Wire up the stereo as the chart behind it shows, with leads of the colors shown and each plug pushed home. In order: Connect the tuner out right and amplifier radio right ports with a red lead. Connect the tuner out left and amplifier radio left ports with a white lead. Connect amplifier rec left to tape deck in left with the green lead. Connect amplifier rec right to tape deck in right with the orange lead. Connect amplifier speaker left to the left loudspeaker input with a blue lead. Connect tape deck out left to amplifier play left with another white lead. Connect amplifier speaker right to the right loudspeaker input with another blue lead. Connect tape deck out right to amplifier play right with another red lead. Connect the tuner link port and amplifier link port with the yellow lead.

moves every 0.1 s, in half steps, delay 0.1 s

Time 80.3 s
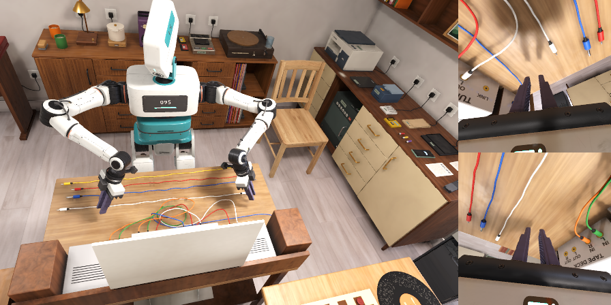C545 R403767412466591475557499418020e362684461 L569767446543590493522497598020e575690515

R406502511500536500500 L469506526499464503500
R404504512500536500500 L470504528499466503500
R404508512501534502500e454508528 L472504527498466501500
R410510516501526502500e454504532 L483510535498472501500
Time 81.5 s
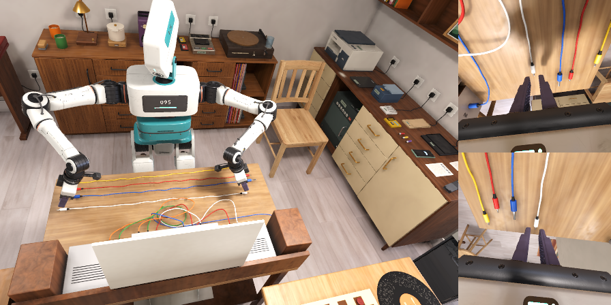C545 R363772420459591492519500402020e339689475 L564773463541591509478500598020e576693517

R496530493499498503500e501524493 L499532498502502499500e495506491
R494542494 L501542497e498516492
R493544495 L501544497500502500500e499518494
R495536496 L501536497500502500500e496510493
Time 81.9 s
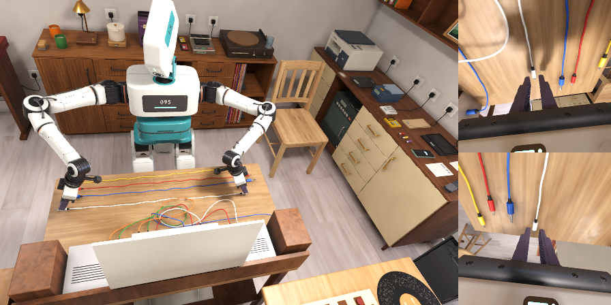C545 R362778419458591492520500402020e340693474 L564778462542590510479499598020e576695515

R497530499500498500500 L502528499
R500516500 L502514499
L500504500
L500504500
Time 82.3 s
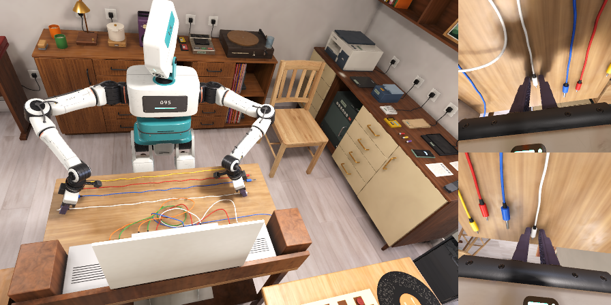C545 R362784418458590491521500402020e340695473 L564784462542590509479499598020e575697514

R500504500500500500480 L500504500500502500480
hold
L500504500501500502500
hold
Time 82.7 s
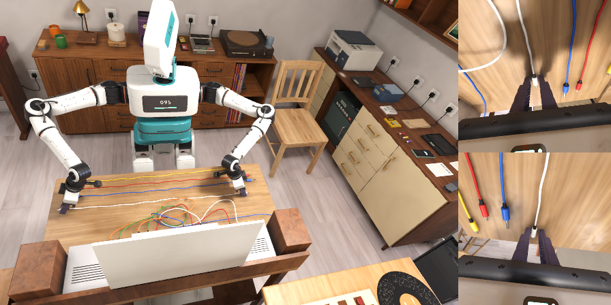C545 R362784418458590491521500402020e340695473 L564784462542590509480500598014e575697514

R500504500
hold
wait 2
R503486501 L497486499
R507466501 L494466497
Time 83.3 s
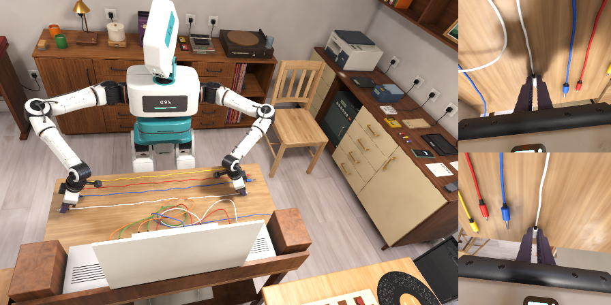C545 R362784418458590491521500402011e340695473 L564784462541591509480500598010e575697514

R515442498500498500500 L486442492500502500500
R522430495500492500500 L480434481500506500500
R527440478502480499500 L470438459500518500500
R528458464502470499500 L464450435500528500500
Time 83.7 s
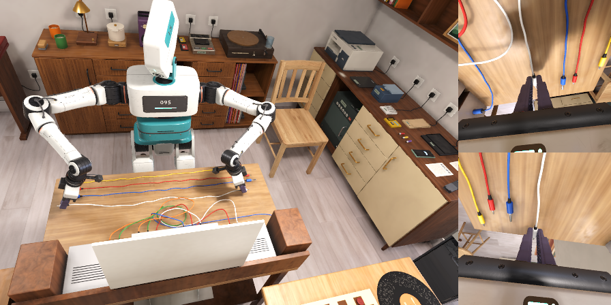C545 R365773418459590490524500403011e340692474 L561774460541591508482499598010e574693514

R526478456500466500500 L462470423502532499500e461478455
R522490453498464501500 L462486420499536498500
R518498454500462500500 L456494426497538499500
R518498454500462500500 L447500433498536501500
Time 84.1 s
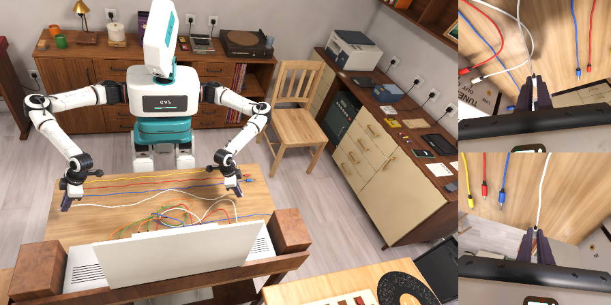C545 R371767409462591481547500411011e342689472 L553766444542591499505499600010e567689505

R521496456500464500500 L439500440498536501500
R524498457500464500500e510496492 L436500446500538500500
R525498459499464498500e505494497 L431500454500538500500
R527496462499464498500 L427498460498536501500
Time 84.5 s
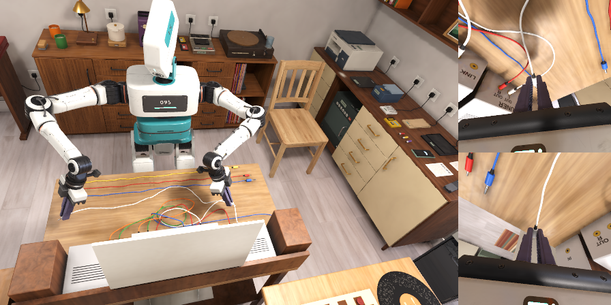C545 R375766399469591472569501428011e344689471 L541766431540591487533499594010e559689497

R530498467500462500500 L421498464498536501500
R532498471500462500500 L417500466498536501500e464496477
R533500473500464500500 L415502467500536500500e459496475
R536500475499464498500 L416500469500536500500e460500477
